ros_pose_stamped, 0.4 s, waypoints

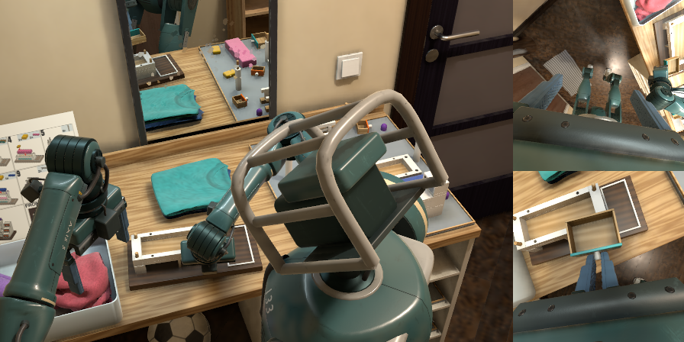R 403 -212 122, 28 -44 -85, -84 -54 0, 10. L 405 95 435, 0 0 -100, 0 -100 0, 110. Base. Camera -135 588 1205, 35 -67 -65, -89 -45 -1
right_pose: {position: {x: 0.4032, y: -0.2118, z: 0.1219}, orientation: {x: 0.844, y: -0.462, z: 0.238, w: 0.131}}
right_gripper: {position: 0.0104}
left_pose: {position: {x: 0.4055, y: 0.0952, z: 0.4350}, orientation: {x: -1.000, y: 0.000, z: 0.000, w: 0.000}}
left_gripper: {position: 0.1100}
base: {forward: 0.0000, left: 0.0000, turn_left: 0.000}

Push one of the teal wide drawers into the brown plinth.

right_pose: {position: {x: 0.4183, y: -0.1915, z: 0.0806}, orientation: {x: 0.863, y: -0.427, z: 0.241, w: 0.119}}
right_gripper: {position: 0.0005}
left_pose: {position: {x: 0.4058, y: 0.0953, z: 0.4346}, orientation: {x: -1.000, y: 0.000, z: 0.000, w: 0.000}}
base: {forward: 0.0000, left: -0.0002, turn_left: 0.000}
